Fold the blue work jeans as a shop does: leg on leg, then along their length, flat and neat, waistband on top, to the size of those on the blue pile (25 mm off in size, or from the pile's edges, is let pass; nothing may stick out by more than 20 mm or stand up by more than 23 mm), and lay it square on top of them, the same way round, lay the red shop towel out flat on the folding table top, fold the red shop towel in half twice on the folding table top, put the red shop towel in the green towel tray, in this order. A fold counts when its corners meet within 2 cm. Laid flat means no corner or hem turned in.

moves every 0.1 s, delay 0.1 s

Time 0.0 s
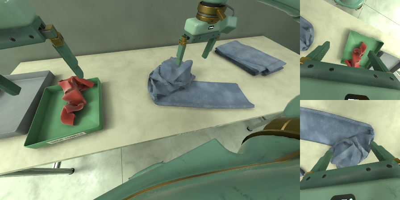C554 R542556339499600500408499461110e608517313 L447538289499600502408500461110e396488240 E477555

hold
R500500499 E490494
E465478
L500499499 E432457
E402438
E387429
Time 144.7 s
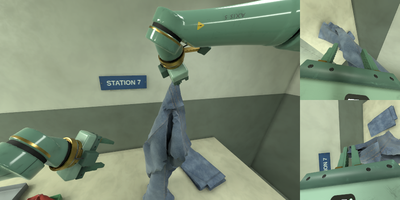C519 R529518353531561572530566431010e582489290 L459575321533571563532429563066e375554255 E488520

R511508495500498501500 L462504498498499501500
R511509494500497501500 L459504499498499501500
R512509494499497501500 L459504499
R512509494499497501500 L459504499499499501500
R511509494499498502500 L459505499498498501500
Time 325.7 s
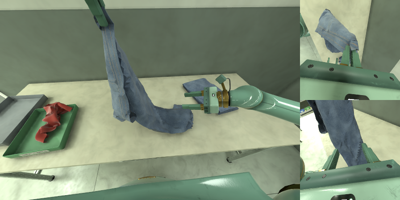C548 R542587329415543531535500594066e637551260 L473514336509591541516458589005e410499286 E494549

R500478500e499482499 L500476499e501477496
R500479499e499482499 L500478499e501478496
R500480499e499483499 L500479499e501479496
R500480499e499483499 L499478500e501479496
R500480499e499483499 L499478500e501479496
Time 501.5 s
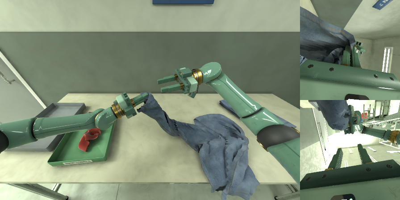C536 R512549341403517482521517404044e599568294 L499564347586476546480403488003e392561285 E500537

R501499500500500500506
R506498501
R513496501 L500499499501501501500
R521491499 L500497499504502506500
R525486496 L499495499507503512500
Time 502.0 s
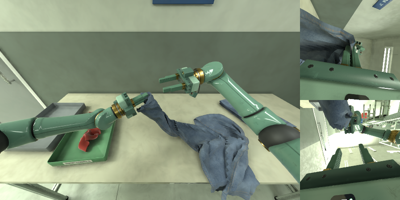C536 R516548342403517482521517404050e602567293 L499563347587477544481403487003e392559286 E500537

R526484495 L499494499509504515500
R524484495 L499495500509505516500
R522488496 L498495500509505516500
R522492496501500500500 L497494500509505516500
R521497495504500498500 L498495499509505516500
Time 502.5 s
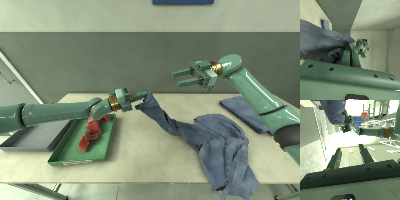C536 R529541340403517482521517404050e609563289 L498561347594496535506404472003e391542287 E500537

R520500495508501497500 L499495499509505516500
R520502496509501497500 L499495500510507514500
R519503496510501497500 L498495500511509511500
R519501494510501496500 L498496499511511510500
R518500493510502496500 L498497499511511510500
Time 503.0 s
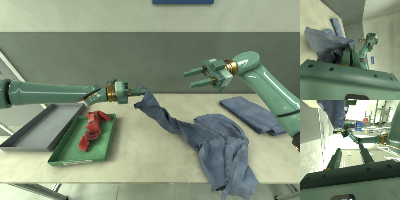C536 R539541338404524487520530407050e616560284 L497560347596514524524415453003e396524289 E500537

R518500493510502497500 L498497499511511510500
R519501493510501497500 L498497499512512511500
R519500493510501496500 L498497499511511511500
R518499493510502496500 L498496499511511510500
R516499493510502496500 L497497500511511509500
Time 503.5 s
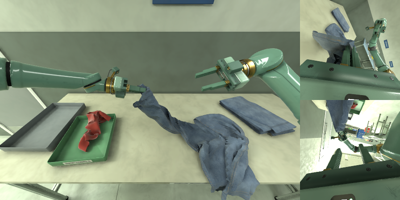C536 R549542335405532495520546413050e624558276 L496559346595530508527431432003e404514290 E500537

R516500493510501497500 L496497500511512510500
R515501493510501497500 L496498501511511510500
R514501493510501497500 L497498501512511510500
R514501492510502496500 L497499501512511509500
R514501491510502496500 L496498501511511510500
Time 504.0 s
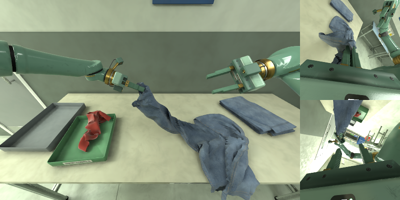C536 R558542331407537505520560423050e630556268 L494558346589546496521452415003e411508292 E500537

R514502491510501497500 L496498501511511510500
R514502492510501497500 L495498501511512510500
R513502492510502496500 L495499502511512510500
R512502491510502496500 L496499503511511510500
R512502490510501497500 L496498502511511509500
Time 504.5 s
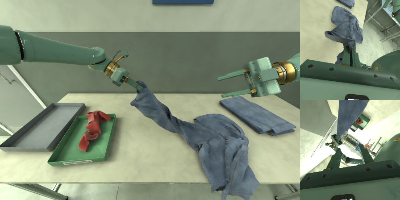C536 R565544327410541515522572435050e636554257 L491559348577563489508473404003e419504293 E500537

R512502490510501497500 L496498502511511509500
R512502489510502497500 L495499503512511510500
R511502489510502497500 L495500503512511510500
R509503488510502496500 L494500503511512510500
R508503489509501497500 L495500504510511509500
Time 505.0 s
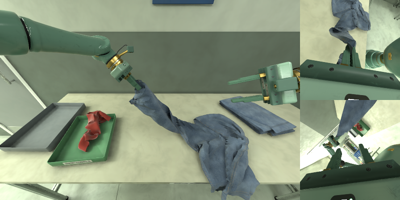C536 R571545322413542526525582449050e641545241 L489559349561578489491493401003e426501293 E500537

R505502493506501498500 L497500503507506506500
hold
L499499499
L499499499
hold
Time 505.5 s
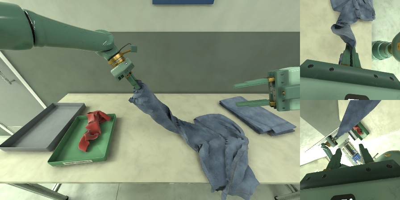C536 R573546320415543530526585455050e641538236 L487559350555583491484500401003e428500293 E500537

hold
hold
hold
hold
hold
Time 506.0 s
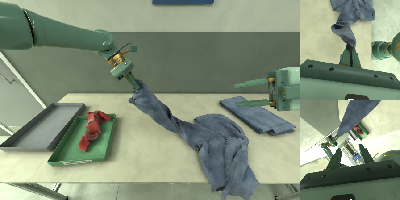C536 R573546320415543530526585454050e641538236 L487559351555583491484500401003e428500293 E500537

hold
hold
hold
hold
hold
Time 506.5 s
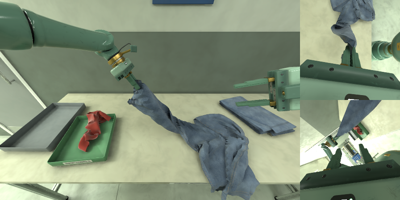C536 R573546320415543530526585454050e641538236 L487559351555583491484500401003e428500293 E500537

hold
hold
hold
hold
hold
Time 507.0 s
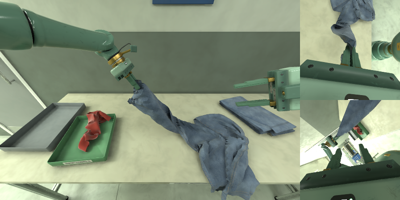C536 R573546320415543530526585454050e641538236 L487559351555583491484500401003e428500293 E500537

hold
hold
hold
hold
hold
